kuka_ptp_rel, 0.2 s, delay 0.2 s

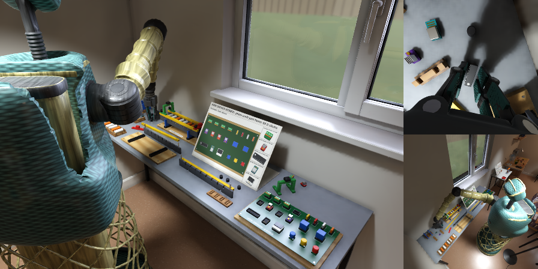R joints 113 11 16 79 -30 -39 29, 870 -208 757, 0 0 -100, -14 -99 0, 26. Torso joints 624. Base. Camera -836 -452 1515, 88 -5 -47, -6 -100 -1

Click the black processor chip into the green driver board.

PTP_REL {A1 -0.01, A2 0.02, A3 0.03, A4 -0.01, A5 0.03, A6 -0.10, A7 -0.04}
GRIP(0.0)
